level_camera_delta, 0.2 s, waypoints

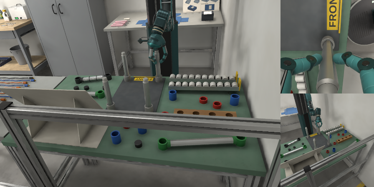R 40 522 1135, -1 100 0, 69 1 73, 22, tips 0 -19 151, 18 10 151, -16 9 152. Base. Camera 664, -6 54 84, 99 11 0

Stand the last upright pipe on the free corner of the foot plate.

R500510500500500499485t500515493i481487489m518488489 B500500500
